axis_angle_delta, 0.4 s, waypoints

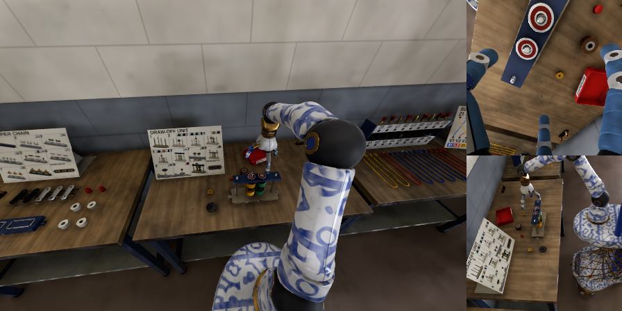R 542 -42 1095, 0 1 -100, 100 2 0, 140, tips 0 -70 147, 71 41 147, -71 41 147. Base. Camera 23 144 1621, 73 -6 -68, -8 -100 0

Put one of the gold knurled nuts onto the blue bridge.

position: 7.9 -6.2 -6.3; rotation: -0.26 -0.24 -0.94 1.1; gripper: 13.7; thumb: 0.0 0.0 0.0; index: -0.2 -0.2 0.0; middle: 0.6 -0.3 0.0
base: 0.0 0.0 0.0
